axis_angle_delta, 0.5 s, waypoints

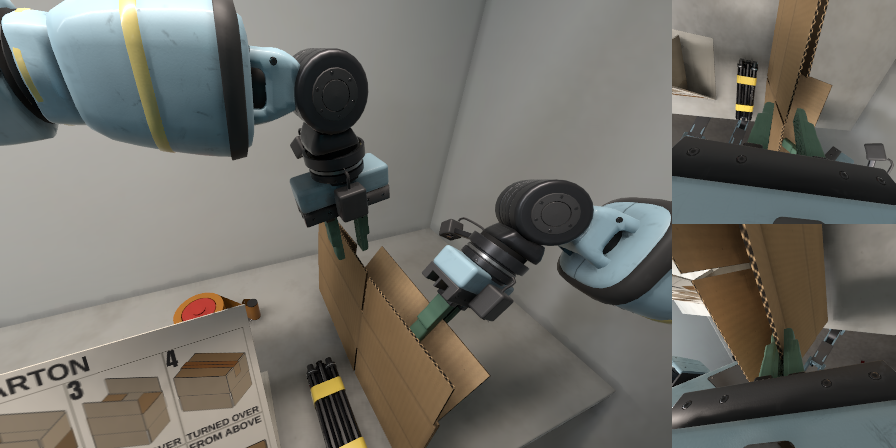R 394 -114 1043, -21 55 -80, 28 -75 -59, 3. L 483 -22 1123, 6 -17 -98, 34 -92 18, 26. Base. Head 0 34. Camera 187 0 1363, 83 0 -56, 0 -100 0

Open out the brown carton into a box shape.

right position: -0.1 0.2 0.0; rotation: -0.93 -0.37 0.08 3.4; gripper: 0.0
left position: 0.6 -1.4 -1.4; rotation: 0.94 0.34 0.02 2.1; gripper: 2.6
base: 0.0 0.0 0.0
head: 0.0 0.1
